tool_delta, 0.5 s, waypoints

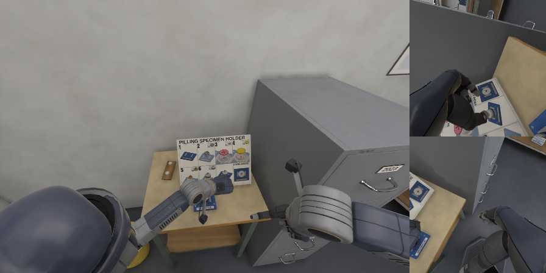R 193 469 200, -49 83 26, 87 47 14, 96, tips 15 -12 123, 21 106 124, 4 106 125, -13 107 122, -28 104 102. L 88 627 412, 9 76 65, -99 13 -1, 19, tips 15 -23 125, 15 -71 126, 7 -43 74, -10 -40 66, -21 -39 60. Base. Camera 789, 0 62 78, 100 0 0

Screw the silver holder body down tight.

R500500500 L494571526509547542501t499500500i500500500m500500500r500500499l499500500 B500500500
